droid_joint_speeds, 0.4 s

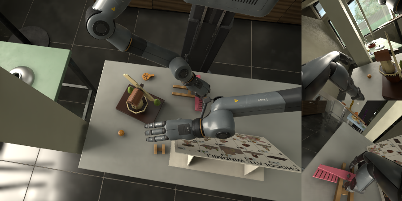R joints 42 42 -110 107 -6 -22 51, 261 28 34, -1 3 -100, 16 99 3, 27, tips 17 16 123, 26 76 125, 6 44 75, -13 40 66. L joints 53 43 -86 100 41 -4 30, 511 -96 213, 4 -46 -89, -41 80 -43, 96, tips 17 13 122, 29 -106 123, 6 -107 125, -18 -107 121. Torso joints 856. Base. Camera 647 -84 957, -29 -10 -95, -27 96 -2

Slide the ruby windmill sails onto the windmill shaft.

[-0.03, -0.02, 0.01, -0.06, -0.01, 0.03, -0.01, 0.72, 0.000, 0.000, 0.000, 0.000, 0.000, 0.000, 0.000, 0.000, 0.000, 0.000, 0.000, 0.000, 0.00, 0.00, 0.00, 0.00, 0.00, 0.00, 0.00, 0.00, 0.000, 0.000, 0.000, 0.000, 0.000, 0.000, 0.000, 0.000, 0.000, 0.000, 0.000, 0.000, 0.000, 0.000, 0.000, 0.000]
